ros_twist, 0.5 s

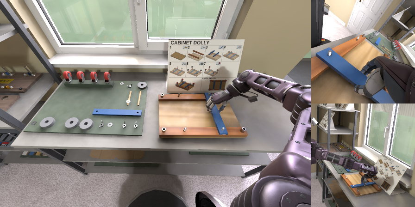R 423 -413 50, -11 2 -99, 23 97 -1, 30, tips 12 16 104, 17 59 105, 3 59 105, -11 60 102, -24 55 92. Base. Head -15 49. Camera 126 -23 555, 63 -17 -75, -26 -97 0

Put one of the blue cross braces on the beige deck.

twist: {linear: {x: 0.000, y: 0.000, z: 0.000}, angular: {x: 0.00, y: 0.00, z: 0.00}}
gripper: {position: 0.045}
thumb: {thumb_x: 0.000, thumb_y: -0.069, thumb_z: 0.016}
index: {index_x: 0.000, index_y: 0.049, index_z: 0.008}
middle: {middle_x: -0.001, middle_y: 0.038, middle_z: 0.006}
ring: {ring_x: -0.001, ring_y: 0.019, ring_z: 0.002}
little: {little_x: 0.000, little_y: 0.025, little_z: 0.000}
cmd_vel: {linear: {x: 0.000, y: 0.000}, angular: {z: 0.000}}
head: {pan: 0.00, tilt: 0.00}
